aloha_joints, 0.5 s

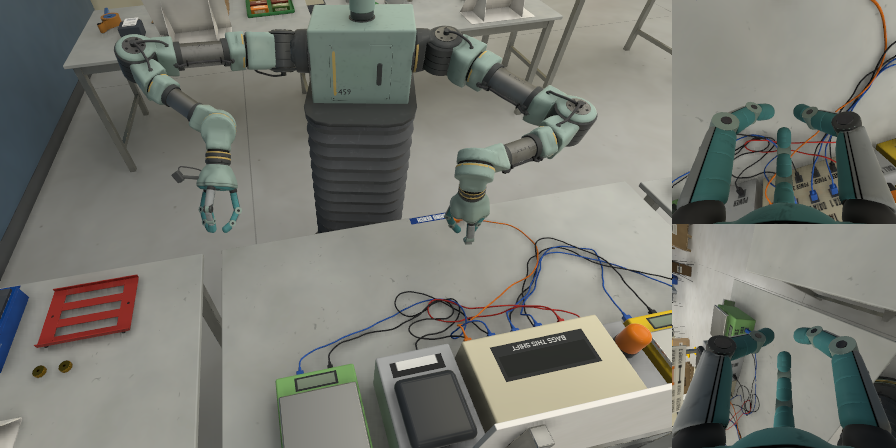R joints -64 110 45 135 47 -67 -73, 502 -334 224, 74 0 -67, -67 0 -74, 27, tips 0 -21 146, 19 11 147, -18 11 147. L joints 76 53 -84 116 122 -120 44, 421 287 142, -7 13 -99, -49 86 15, 26, tips 0 21 146, 18 -11 147, -18 -10 146. Torso joints 436. Base. Camera 1107 27 934, -66 -8 -75, -7 100 -4
[1.335, 0.921, -1.470, 2.018, 2.122, -2.102, 0.761, 0.19, 0.000, 0.021, 0.146, 0.018, -0.011, 0.147, -0.018, -0.010, 0.146, -1.114, 1.926, 0.778, 2.358, 0.821, -1.164, -1.273, 0.19, 0.000, -0.021, 0.146, 0.019, 0.011, 0.147, -0.018, 0.011, 0.147, 0.436, 0.000, 0.000, 0.000]

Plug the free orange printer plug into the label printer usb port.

[1.369, 1.044, -1.564, 2.089, 2.144, -1.965, 1.278, 0.19, 0.000, 0.021, 0.146, 0.018, -0.011, 0.147, -0.018, -0.010, 0.147, -1.114, 1.927, 0.778, 2.358, 0.822, -1.164, -1.273, 0.19, 0.000, -0.021, 0.146, 0.019, 0.011, 0.147, -0.018, 0.011, 0.147, 0.436, 0.000, 0.000, 0.000]
